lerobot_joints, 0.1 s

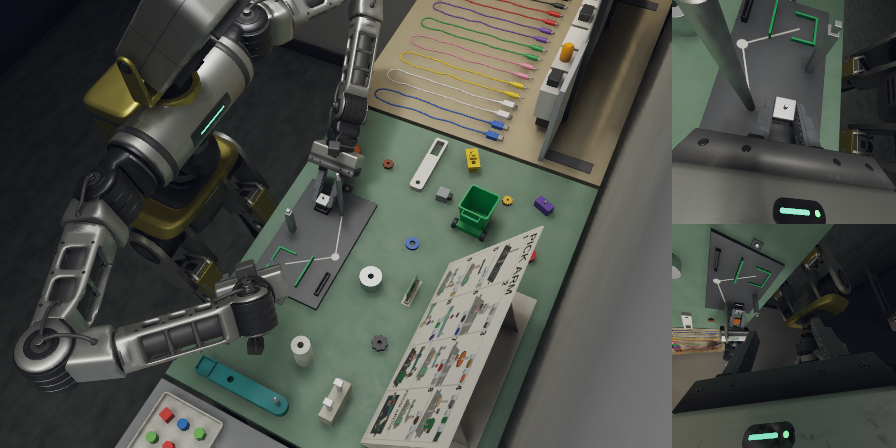R joints 107 66 -106 114 -39 88 -92, 290 -191 228, -51 49 -71, -70 -71 0, 73. L joints 83 69 -126 134 -94 21 -40, 254 110 38, 1 -71 -71, -100 0 0, 28. Torso joints 400. Base. Camera 739 -546 1231, -31 43 -85, 88 48 -7
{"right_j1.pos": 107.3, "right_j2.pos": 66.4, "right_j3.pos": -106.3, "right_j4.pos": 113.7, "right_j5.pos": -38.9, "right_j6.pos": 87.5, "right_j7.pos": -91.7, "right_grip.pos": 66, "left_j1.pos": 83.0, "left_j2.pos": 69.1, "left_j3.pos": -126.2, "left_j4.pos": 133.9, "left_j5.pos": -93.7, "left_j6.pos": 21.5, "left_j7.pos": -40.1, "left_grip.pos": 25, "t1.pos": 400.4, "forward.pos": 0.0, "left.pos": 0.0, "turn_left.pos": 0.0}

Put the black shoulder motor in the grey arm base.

{"right_j1.pos": 107.2, "right_j2.pos": 66.4, "right_j3.pos": -106.4, "right_j4.pos": 113.7, "right_j5.pos": -38.9, "right_j6.pos": 87.6, "right_j7.pos": -91.8, "right_grip.pos": 66, "left_j1.pos": 81.4, "left_j2.pos": 69.1, "left_j3.pos": -124.9, "left_j4.pos": 133.6, "left_j5.pos": -94.2, "left_j6.pos": 21.5, "left_j7.pos": -40.2, "left_grip.pos": 16, "t1.pos": 400.7, "forward.pos": 0.0, "left.pos": 0.0, "turn_left.pos": 0.0}
